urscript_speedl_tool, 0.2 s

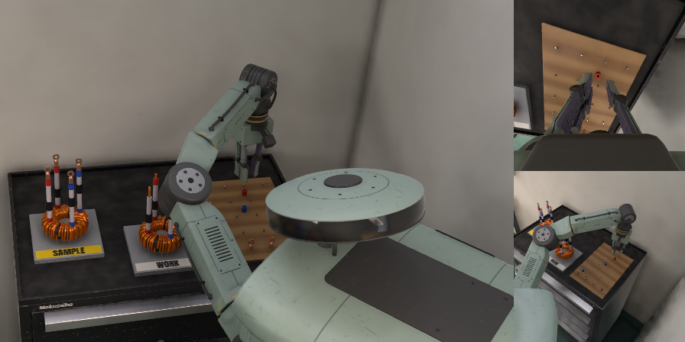R 97 1171 1722, 0 100 0, 85 0 52, 24. Base. Camera 1244, 6 56 83, 99 -10 0

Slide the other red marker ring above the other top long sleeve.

speedl(in_tool([0.000, 0.000, 0.023, 0.00, 0.00, 0.00]), a=5)
rq_move(204)
set_base([0.000, 0.000, 0.00])
